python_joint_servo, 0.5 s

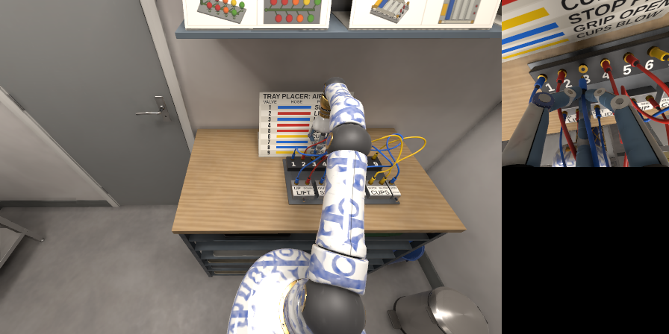R joints 15 61 7 41 -7 87 124, 642 -138 126, -15 1 -99, -69 -72 10, 4, tips 0 -14 147, 6 5 146, -8 3 147. Torso joints 597. Base. Head 0 50. Camera 17 151 737, 64 0 -77, 0 -100 0
arm.servo_j([0.263, 1.070, 0.117, 0.718, -0.123, 1.512, 2.157])
arm.gripper.move(0.004)
arm.move_thumb(0.000, -0.014, 0.147)
arm.move_index(0.006, 0.005, 0.146)
arm.move_middle(-0.008, 0.003, 0.147)
torso.move(0.597)
base.move(0.000, 0.000, 0.000)
head.move(0.000, 0.873)

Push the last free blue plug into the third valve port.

arm.servo_j([0.262, 1.125, 0.113, 0.649, -0.123, 1.525, 2.149])
arm.gripper.move(0.000)
arm.move_thumb(0.000, -0.012, 0.146)
arm.move_index(0.003, 0.003, 0.145)
arm.move_middle(-0.002, 0.000, 0.144)
